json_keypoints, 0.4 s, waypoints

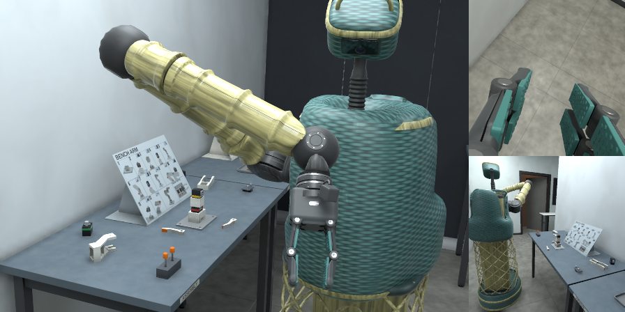R 581 136 359, 54 27 -80, 45 -89 0, 44. Base. Camera 1316 448 764, -81 -52 -25, -55 84 3
{"arm": {"points": [516.2, 103.2, 454.8, 566.7, 164.1, 359.2, 595.6, 107.5, 359.5]}, "base": [0.0, 0.0, 0.000]}

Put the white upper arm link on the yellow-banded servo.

{"arm": {"points": [513.9, 103.2, 455.9, 564.7, 164.3, 360.5, 593.6, 107.7, 360.8]}, "base": [3.6, 0.0, -0.014]}
